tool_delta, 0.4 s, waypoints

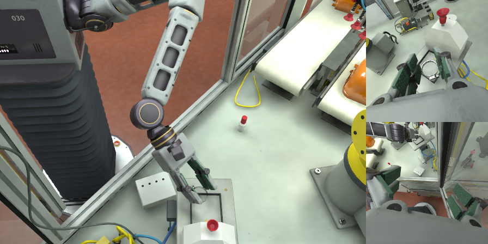R -466 509 495, 67 68 -28, -66 38 -65, 112. L 68 721 329, 59 58 -57, -69 0 -72, 40. Camera 1989, 3 80 60, 100 -3 0

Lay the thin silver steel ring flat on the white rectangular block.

R500500499500500500501 L451516423501500500491
